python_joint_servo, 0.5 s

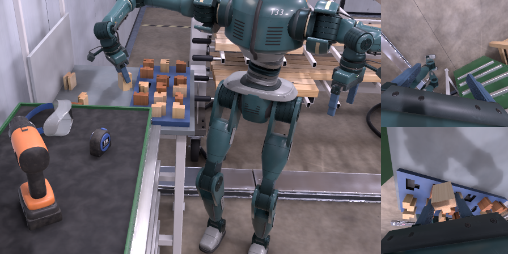R joints 81 96 -92 107 -79 93 43, 270 -463 132, -28 18 -94, -54 -84 0, 47. L joints 111 88 -98 133 -81 99 -64, 300 340 233, 0 0 -100, 94 -34 0, 110. Torso joints 460. Base. Camera 1537 371 825, -79 -34 -52, -42 91 4
right.servo_j([1.412, 1.681, -1.611, 1.876, -1.378, 1.624, 0.754])
right.gripper.move(0.047)
left.servo_j([1.936, 1.537, -1.717, 2.323, -1.411, 1.720, -1.126])
left.gripper.move(0.110)
torso.move(0.460)
base.move(0.000, 0.000, 0.000)

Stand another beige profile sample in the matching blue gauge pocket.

right.servo_j([1.398, 1.538, -1.580, 1.936, -1.451, 1.681, 0.607])
right.gripper.move(0.043)
